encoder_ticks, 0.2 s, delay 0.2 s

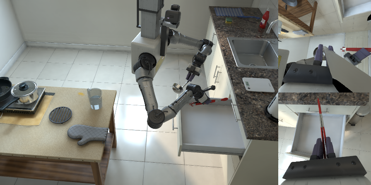R joints 53 54 -59 128 48 -64 -144, 498 -168 1038, 58 40 -71, 56 -83 0, 12. L joints 67 32 -73 130 -91 62 -16, 325 -25 1069, -22 -67 -71, 95 -31 0, 14. Torso joints 377. Base. Camera 546 -1491 2231, -29 68 -67, 92 39 0
2647,2657,1376,3506,2592,1315,406,12,2805,2411,1221,3524,1014,2759,1862,14,377,0,0,2048

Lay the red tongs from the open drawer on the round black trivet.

2647,2659,1377,3507,2593,1316,406,6,2804,2410,1221,3525,1014,2756,1862,0,377,-1,-1,1940
